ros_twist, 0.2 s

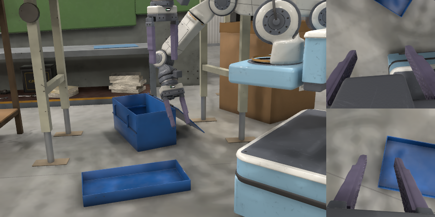R 640 122 210, -49 22 -85, 47 88 -5, 45. L 551 300 463, 0 0 -100, 0 -100 0, 80. Camera -80 1011 580, 64 -72 -27, -75 -66 -3

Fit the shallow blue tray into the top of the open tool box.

right_twist: {linear: {x: 0.038, y: -0.006, z: -0.018}, angular: {x: 0.16, y: 0.08, z: -0.22}}
right_gripper: {position: 0.045}
left_twist: {linear: {x: 0.000, y: 0.000, z: 0.000}, angular: {x: 0.00, y: 0.00, z: 0.00}}
left_gripper: {position: 0.080}
